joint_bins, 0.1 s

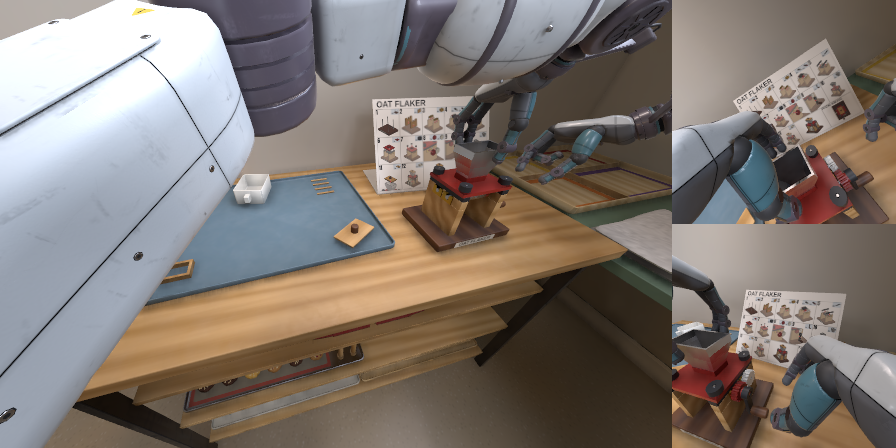R joints 117 81 -70 80 124 -67 -6, 735 -567 152, -7 53 -84, 98 19 5, 26, tips 21 26 153, 22 90 155, 9 54 93. L joints 146 -17 -88 65 72 -96 89, 729 -389 223, 0 1 -100, -98 -18 0, 78, tips 21 -8 153, 30 -107 154, 6 -107 154. Torso joints 280. Camera 263 -9 400, 78 -8 -62, -11 -99 0

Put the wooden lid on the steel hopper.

128 128 128 128 128 128 128 55 128 128 128 128 128 128 128 128 128 129 128 129 127 128 127 127 168 128 128 128 128 128 128 128 128 128 128
